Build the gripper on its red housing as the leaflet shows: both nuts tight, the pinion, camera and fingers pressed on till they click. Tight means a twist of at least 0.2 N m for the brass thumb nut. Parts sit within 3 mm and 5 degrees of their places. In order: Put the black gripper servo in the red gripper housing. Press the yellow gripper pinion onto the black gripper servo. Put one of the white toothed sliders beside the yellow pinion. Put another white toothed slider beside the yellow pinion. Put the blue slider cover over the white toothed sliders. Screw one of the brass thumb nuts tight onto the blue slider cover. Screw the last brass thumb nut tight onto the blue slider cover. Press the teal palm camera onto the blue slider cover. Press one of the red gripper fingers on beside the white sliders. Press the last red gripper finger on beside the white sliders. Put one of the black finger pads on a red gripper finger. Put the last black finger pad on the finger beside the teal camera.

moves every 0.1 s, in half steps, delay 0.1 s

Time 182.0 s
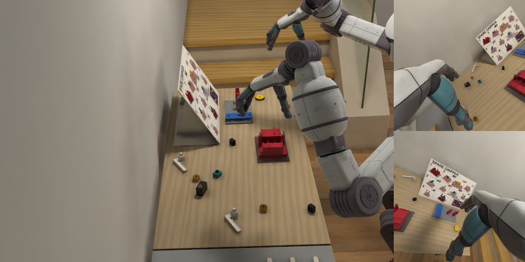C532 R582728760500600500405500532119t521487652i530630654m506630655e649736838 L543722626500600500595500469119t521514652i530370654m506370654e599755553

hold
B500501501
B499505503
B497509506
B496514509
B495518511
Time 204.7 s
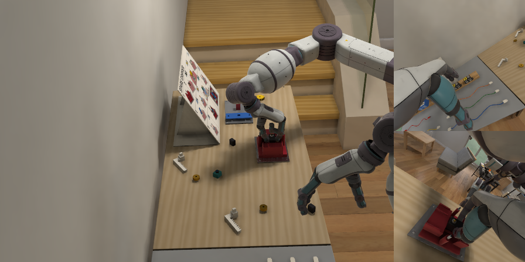C532 R558792690503600500600497495009t522537653i524577655m509556578e618720748 L571722511500600500600500497119t521514652i530370654m506370654e645755457

R500510500
R500508500t500511497
R499508498
R499506498
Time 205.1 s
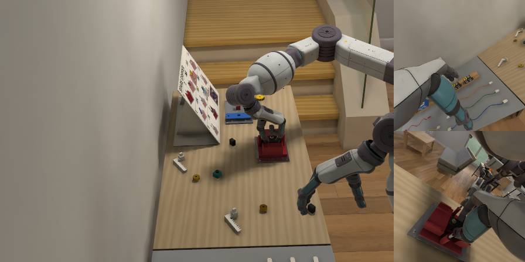C532 R558794690503600500600497495009t522536653i524577655m509556578e617721748 L571722511500600500600500497119t521514652i530370654m506370654e645755457

hold
Rt500514496i502485495
Rt501517495i503483494
Rt501520494i503480493
R502502499t500510497i501490497
Rt500499500i500501500
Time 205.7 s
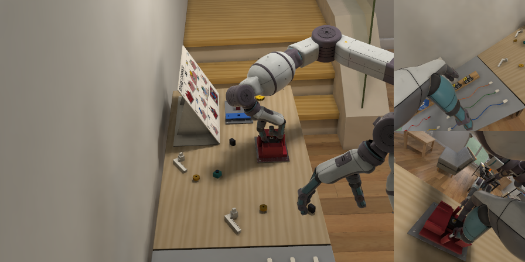C532 R558795690503600500600497495009t522537653i524576654m509556578e617722748 L571722511500600500600500497119t521514652i530370654m506370654e645755457

R500502500
Ri500501500
Rt500499500i500501500
R500502500i500501500
Rt500497500i499504500
Rt500497500
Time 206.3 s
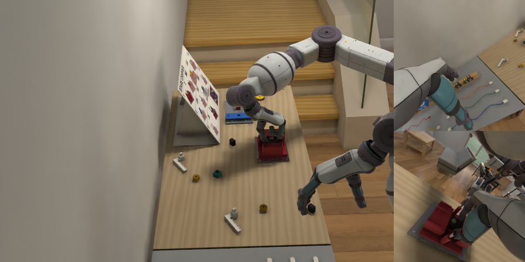C532 R558795690503600500600497495013t522534653i524579655m509556578e617722748 L571722511500600500600500497119t521514652i530370654m506370654e645755457

Rm500500501
Rt500499500i500502500m500499506
Rt500501500i500502500m500499507
R500492500m500500507
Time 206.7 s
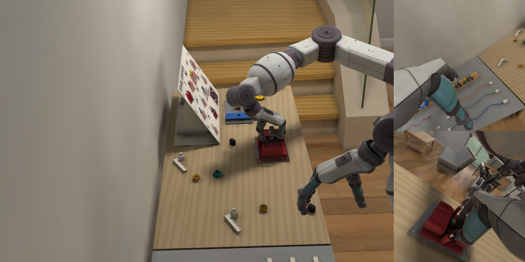C532 R558795690503600500600497495017t522531653i523582655m509556580e617722748 L571722511500600500600500497119t521514652i530370654m506370654e645755457

R500480500m500500503
R500464500m500500503
R500450500t499500500m500500503e502476499
R499448498e503474496
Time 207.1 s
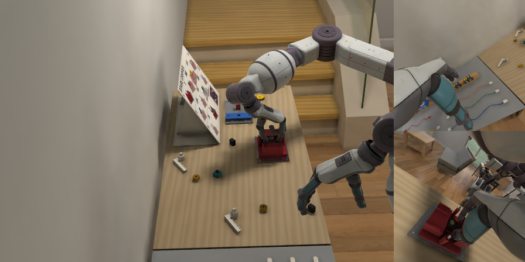C532 R558791690503600500600497495017t522532653i523584655m509555586e618721748 L571722511500600500600500497119t521514652i530370654m506370654e645755457

R499458498m499500503e503476496
R499474503m499500503e502488499
hold
R500498500m500500502
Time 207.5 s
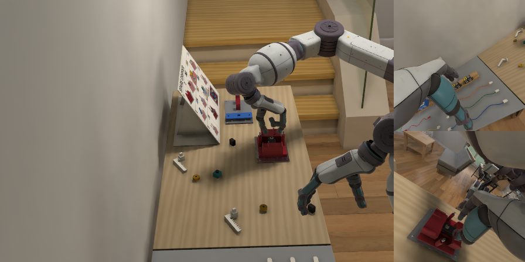C532 R557781690503600500600497495017t521532653i523584655m508555590e619716748 L571722510500600500600500497119t521514652i530370654m506370654e645755457

Rm500500502
hold
hold
hold
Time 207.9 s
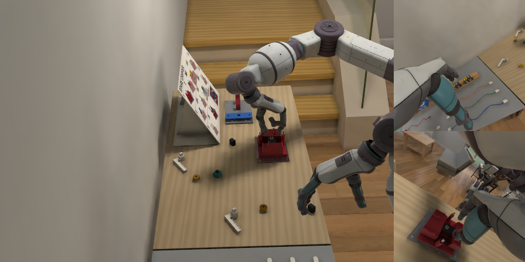C532 R557781690503600500600497495017t521532653i523584655m508555593e619716748 L571722511500600500600500497119t521514652i530370654m506370654e645755457

Rt500495501i499507501
Rt499481503i498521502
Rt500466502i499534501
Rt501463499i500533498
Rt501472496i500524496
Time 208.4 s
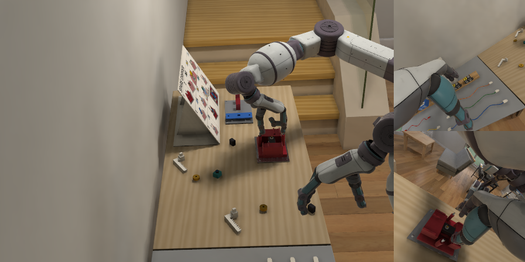C532 R557781690503600500600497495046t521514656i521605657m508555593e619716748 L571722511500600500600500497119t521514652i530370654m506370654e645755457

hold
hold
Ri500503499
R501500502t500502501i500498501
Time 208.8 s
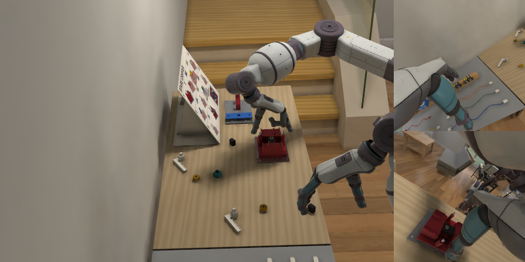C532 R557781690503600500600497495083t521487652i521627654m508555593e619716748 L571722511500600500600500497119t521514652i530370654m506370654e645755457

R501498511500504500500t500506501i500494501
R501494527500510500500t500509501i500490501
R500488553500520500500t500511501i500490500
R499484576501530502500t500511501i500490500e539496538
